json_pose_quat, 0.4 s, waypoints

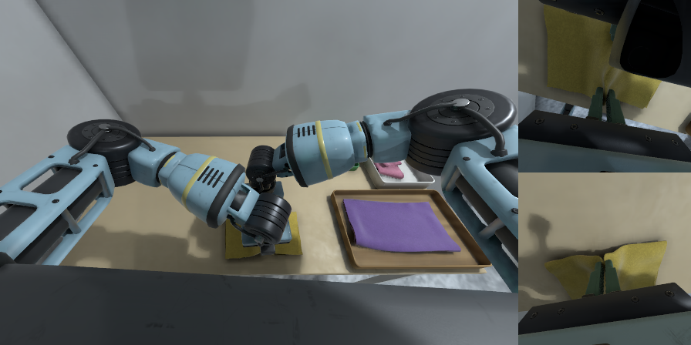R 417 7 52, -8 -1 -100, 13 -99 0, 6. L 323 -3 56, 9 1 -100, 14 -99 0, 8. Base. Head 3 52. Camera 172 4 563, 62 3 -78, 5 -100 0
{"right": {"position": [0.417, 0.007, 0.052], "rotation": [0.002, 0.997, 0.068, -0.042], "gripper": 0.006}, "left": {"position": [0.323, -0.003, 0.056], "rotation": [0.004, -0.996, -0.071, -0.045], "gripper": 0.008}, "base": [0.000, 0.000, 0.000], "head": [0.051, 0.900]}

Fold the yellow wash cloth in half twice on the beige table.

{"right": {"position": [0.420, -0.009, 0.089], "rotation": [0.003, 0.997, 0.068, -0.043], "gripper": 0.005}, "left": {"position": [0.325, -0.021, 0.093], "rotation": [0.004, -0.996, -0.072, -0.044], "gripper": 0.007}}
